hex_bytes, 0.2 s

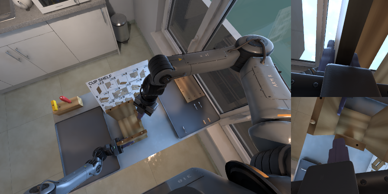R -25 612 114, -26 89 -37, -81 1 59, 0. L -90 838 4, 91 -2 41, -41 0 91, 20. Base. Camera 965, 0 94 33, 100 0 0

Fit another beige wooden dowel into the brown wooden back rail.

8518007EE7EB6647FAFEF800800800800800800FFF800800800
